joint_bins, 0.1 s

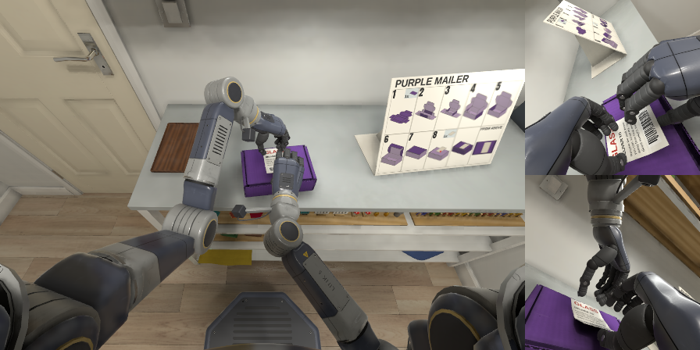R joints 5 -7 -44 105 -77 -47 74, 491 -50 904, 73 -4 -68, 67 -13 73, 34, tips 15 21 125, 21 70 125, 4 70 126, -13 70 121, -28 72 109. L joints -16 47 2 69 30 -94 -50, 551 -28 906, 0 0 -100, -29 96 0, 34, tips 14 -22 124, 21 -71 125, 4 -72 125, -12 -72 122, -28 -74 109. Torso joints 564. Base. Head 0 55. Camera 105 0 1414, 57 0 -82, 0 -100 0

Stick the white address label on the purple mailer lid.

128 127 128 128 127 128 128 93 128 128 128 128 128 128 128 128 128 128 128 128 128 128 128 127 126 127 126 128 132 127 92 128 128 128 128 128 128 128 128 128 128 128 128 128 128 128 128 128 128 128 128 128
